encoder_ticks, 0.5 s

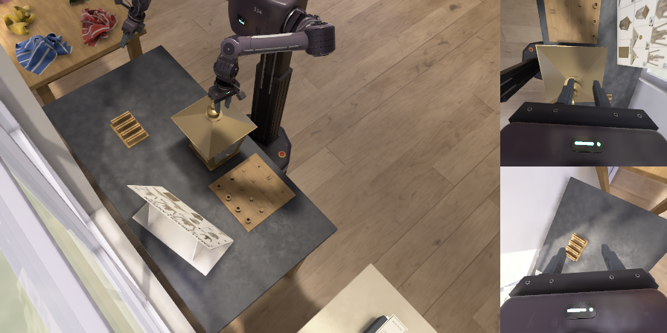R joints 137 88 -129 123 -81 -19 11, 452 -422 394, 42 -21 -88, -86 -41 -31, 69. L joints 137 31 -127 113 -64 27 -117, 465 139 441, 9 -1 -100, 97 -23 9, 36. Torso joints 943. Base. Camera 1183 762 1725, -40 -26 -88, -64 77 7
3604,3046,575,3445,1121,1829,2171,69,3611,2404,598,3331,1325,2359,719,36,943,0,0,2048

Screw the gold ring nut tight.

3606,3050,576,3445,1119,1829,2167,69,3578,2526,576,3301,1279,2260,573,36,943,0,0,2048
